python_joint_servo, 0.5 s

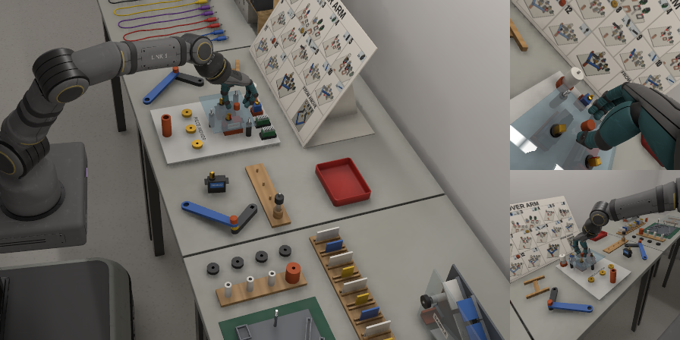R joints 35 27 61 94 -44 40 31, 560 123 66, 0 0 -100, 98 18 0, 30, tips 13 18 105, 18 61 105, 4 61 105. Torso joints 347. Camera 353 -1159 1134, 14 69 -71, 99 -16 4
arm.servo_j([0.613, 0.477, 1.067, 1.644, -0.767, 0.693, 0.548])
arm.gripper.move(0.030)
arm.move_thumb(0.013, 0.018, 0.105)
arm.move_index(0.018, 0.061, 0.105)
arm.move_middle(0.004, 0.061, 0.105)
torso.move(0.347)

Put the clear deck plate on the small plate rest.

arm.servo_j([0.618, 0.477, 1.067, 1.647, -0.767, 0.689, 0.545])
arm.gripper.move(0.018)
arm.move_thumb(0.013, 0.025, 0.103)
arm.move_index(0.018, 0.058, 0.105)
arm.move_middle(0.004, 0.059, 0.105)
